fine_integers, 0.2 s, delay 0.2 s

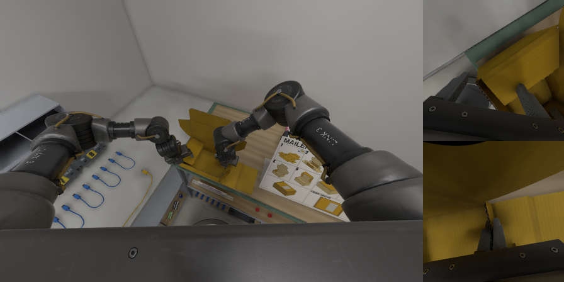R 483 -96 54, 30 -14 -94, -40 -91 0, 2. L 479 144 88, 22 -10 -97, 33 -93 17, 94. Base. Head -1 54. Camera 121 -1 754, 58 -1 -81, -2 -100 0
48272,-9600,5394,29617,-6258,5062,216,47938,14371,8833,29359,5360,3021,9409,0,0,0,-198,9508

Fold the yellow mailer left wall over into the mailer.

48278,-9650,4907,29600,-6273,4900,18,49370,14624,9013,30177,1369,3176,8910,2,2,0,-195,9508
